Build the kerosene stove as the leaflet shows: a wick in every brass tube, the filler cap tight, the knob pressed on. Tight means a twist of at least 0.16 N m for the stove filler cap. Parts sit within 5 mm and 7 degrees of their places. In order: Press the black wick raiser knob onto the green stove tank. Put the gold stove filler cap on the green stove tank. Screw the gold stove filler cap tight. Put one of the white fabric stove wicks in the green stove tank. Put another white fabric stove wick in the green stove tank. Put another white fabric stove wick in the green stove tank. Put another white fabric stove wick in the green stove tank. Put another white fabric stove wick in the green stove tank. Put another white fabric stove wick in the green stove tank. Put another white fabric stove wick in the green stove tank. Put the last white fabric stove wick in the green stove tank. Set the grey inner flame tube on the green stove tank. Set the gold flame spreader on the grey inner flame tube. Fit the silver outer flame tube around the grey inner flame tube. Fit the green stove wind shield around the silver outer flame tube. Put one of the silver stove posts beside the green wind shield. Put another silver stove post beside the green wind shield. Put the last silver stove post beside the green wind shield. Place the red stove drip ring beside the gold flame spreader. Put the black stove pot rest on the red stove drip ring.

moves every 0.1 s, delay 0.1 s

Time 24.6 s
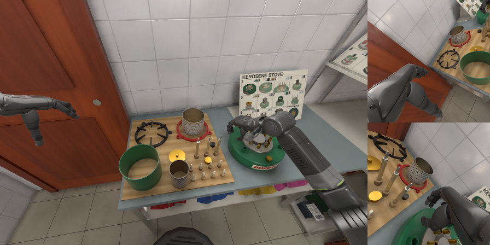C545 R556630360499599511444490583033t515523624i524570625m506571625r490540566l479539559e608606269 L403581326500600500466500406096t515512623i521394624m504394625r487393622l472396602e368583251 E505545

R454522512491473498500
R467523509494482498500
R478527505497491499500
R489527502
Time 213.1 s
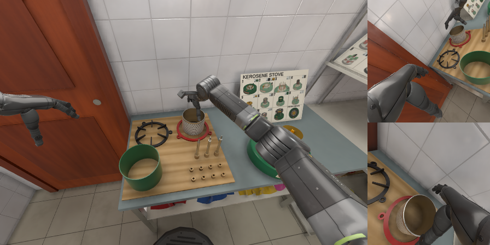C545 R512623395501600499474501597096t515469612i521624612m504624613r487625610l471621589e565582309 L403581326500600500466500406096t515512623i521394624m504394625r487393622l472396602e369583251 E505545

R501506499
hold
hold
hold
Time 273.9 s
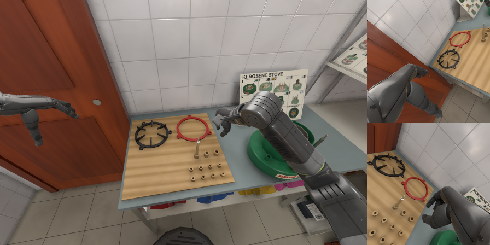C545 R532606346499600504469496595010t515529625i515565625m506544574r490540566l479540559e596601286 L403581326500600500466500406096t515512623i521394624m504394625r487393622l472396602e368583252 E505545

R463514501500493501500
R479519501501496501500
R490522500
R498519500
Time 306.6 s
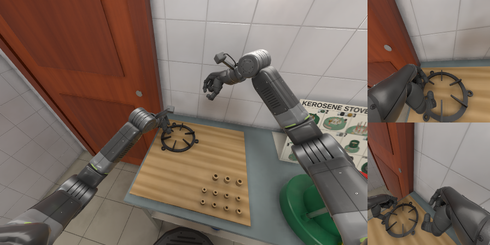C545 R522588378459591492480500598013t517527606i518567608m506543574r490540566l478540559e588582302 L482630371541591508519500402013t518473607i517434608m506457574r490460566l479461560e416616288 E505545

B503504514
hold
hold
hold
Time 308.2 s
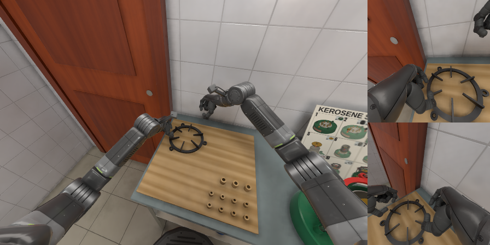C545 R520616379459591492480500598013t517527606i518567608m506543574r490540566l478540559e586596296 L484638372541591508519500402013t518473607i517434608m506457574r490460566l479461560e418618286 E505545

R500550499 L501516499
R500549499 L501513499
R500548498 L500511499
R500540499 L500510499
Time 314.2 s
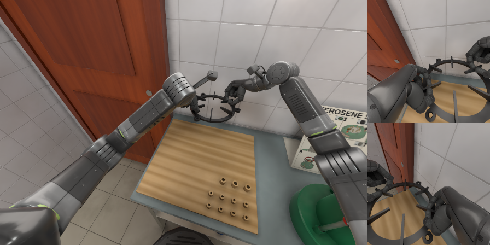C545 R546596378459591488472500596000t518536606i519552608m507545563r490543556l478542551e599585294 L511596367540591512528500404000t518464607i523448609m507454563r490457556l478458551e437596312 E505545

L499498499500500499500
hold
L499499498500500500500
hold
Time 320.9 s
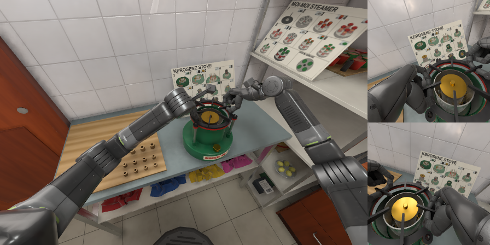C545 R546606379458591493473495596003t518532607i519556609m507545563r490543556l478542551e600590290 L511606369540590515527504404003t519468607i523445609m507455563r490457556l478458551e433599309 E505545

Rt500495501m499499508r500497505l501498505 Lt499505500i497490499m500500506r500503504l501503504
Rt500499499m499500506r500499506l500499503 Lt499500499i496496500m499500506r500501505l501502503
R499496499i500501500m500500504 L499497499m499501505r500501505l501501503
R499492499t500501499r500501503l501499503 L499492499i498500500m500501504r500499503l500500502
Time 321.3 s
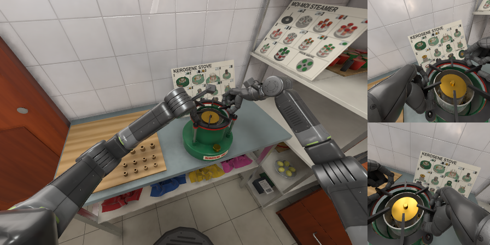C545 R546605379458591493473495596013t518526607i517567608m506543571r490540562l478540556e600590291 L511606369540590515527505404014t517473607i519433608m506456571r490460563l479461556e433600309 E505545

R499486499t499496500i499504500m500500503r500500502 L499487499t499505500i498495500m500500502r500500502l500500502
R499482499t499492500i499508500r500500502l501499503 L499483499t499508502i498492500m500500501
R499478498t499493500m500500501 L499479498t500507501l500500502
R499470497r500500501 L499470498t500504499r500500501
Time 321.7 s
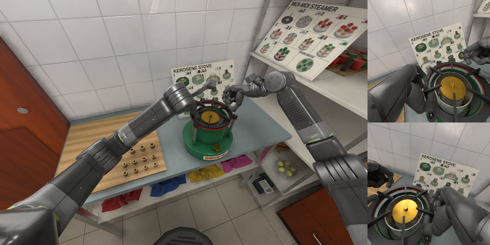C545 R546601379458591493473495596021t517521606i517572608m506543574r490540565l479539559e600589291 L511601369540590515527504404022t516479608i517427608m506456574r490460565l479461559e434598310 E505545

R499463494t500498500i500503500 L497463494t500502499i500498500e504481511
R499461486t499493505i499507505 L493461487t499507504i499493504e500481510
R500466475t499489512i499512513 L489466477t499511511i499488512
R500472463t499488515i499512515 L484472467t499513515i499490514
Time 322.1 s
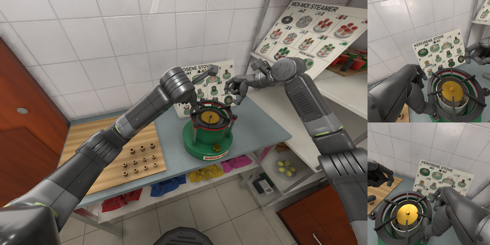C545 R546590377458591493473495596028t517517608i516577609m506543574r490540566l479539559e601584293 L510590367540590515527505404028t516482608i516423609m506456574r490460566l479461560e435592314 E505545

R500479459 L483479463
R500485464500500500500 L484486467i500497504e489498500
R499490474 L488491476500500500500e489495501
R499496486t499499501 L493495488e492495501
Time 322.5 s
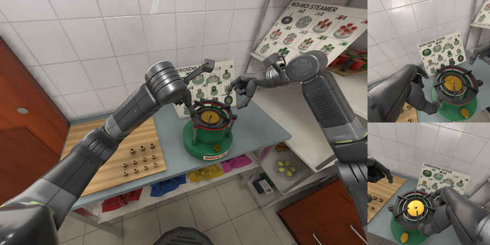C545 R547581362458591494473494596046t516506623i515589624m506543574r490540566l479539559e607583288 L504581354540590516527505404047t515495623i515411623m506456574r490460566l479461560e432591315 E505545

L497498496
hold
Rt500499500
hold
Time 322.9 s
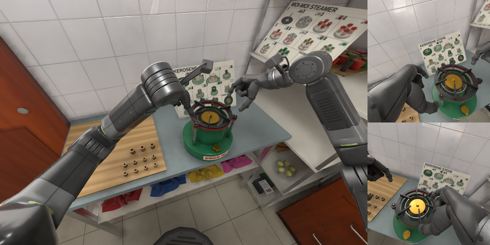C545 R547581360458591493473495596047t515505624i515589624m506543574r490540566l479539559e609583286 L504581352540590516527505404047t515495623i515411624m506456574r490460566l479461560e431590315 E505545

hold
R499498498
L499499498
hold
R499498499
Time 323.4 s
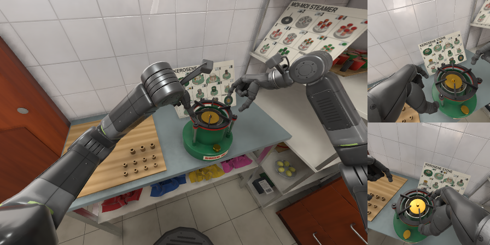C545 R547581360458591493473495596047t515504623i515589624m506543574r490540566l479539559e609583286 L504581352540590516527505404047t515495623i515411624m506456574r490460566l479461560e431590315 E505545

hold
hold
hold
hold
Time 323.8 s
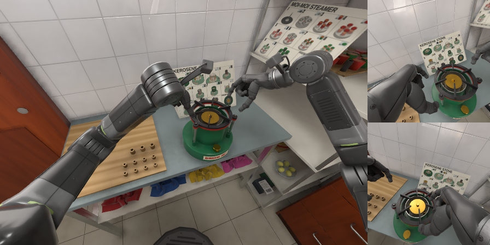C545 R547581360458591493473495596047t515504623i515589624m506543574r490540566l479539559e609583286 L504581352540590516527505404047t515495623i515411624m506456574r490460566l479461560e431590315 E505545

done
